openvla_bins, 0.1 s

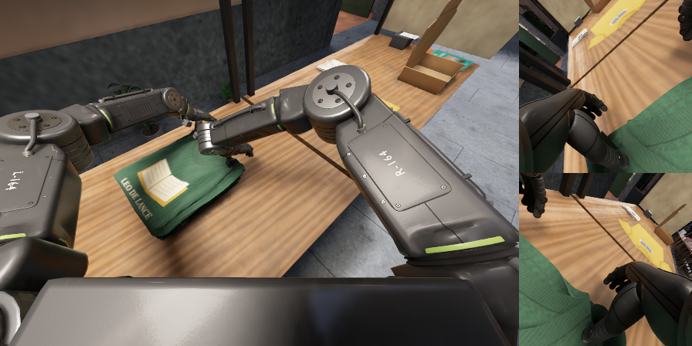R -80 -54 631, -7 55 83, 64 -62 46, 71, tips 13 -4 104, 18 79 105, 3 80 105, -11 80 102, -23 80 90. L -214 -166 708, -4 59 81, -69 57 -44, 70, tips 13 3 104, 18 -79 105, 3 -80 105, -10 -80 102, -23 -80 90. Base. Head 0 56. Camera 1385, 0 -56 -83

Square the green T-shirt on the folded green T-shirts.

129 127 129 128 128 128 178 128 128 128 128 128 128 128 128 128 128 128 128 128 128 128 129 127 128 128 128 128 178 127 127 129 128 128 128 128 128 128 128 128 128 128 128 128 128 128 128 128 128
